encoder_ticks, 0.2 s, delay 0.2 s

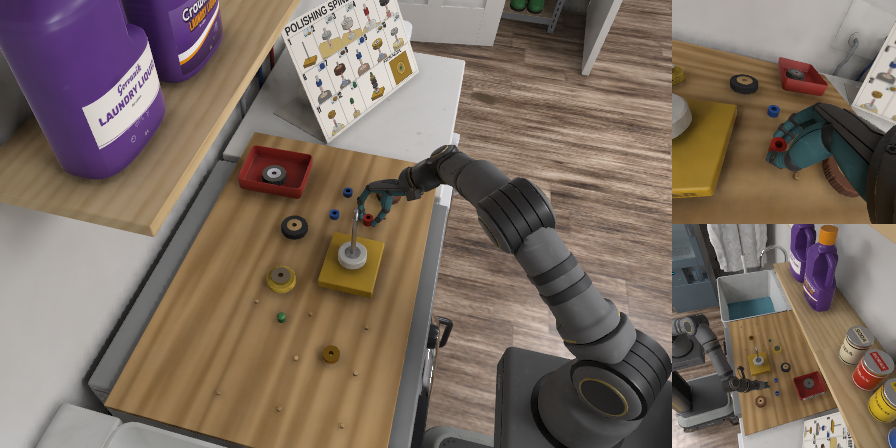R joints 31 54 -34 82 89 58 -68, 475 -351 28, 23 42 -88, 88 -48 0, 18, tips 13 23 105, 20 53 105, 6 54 105. Torso joints 540. Base. Camera 391 407 902, 13 -63 -76, -97 -23 3
2403,2658,1656,2984,3058,2713,1270,18,13,23,105,20,53,105,6,54,105,540,0,0,2048

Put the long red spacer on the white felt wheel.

2400,2650,1653,2984,3051,2715,1280,0,14,36,101,19,47,103,5,48,103,540,0,0,2048
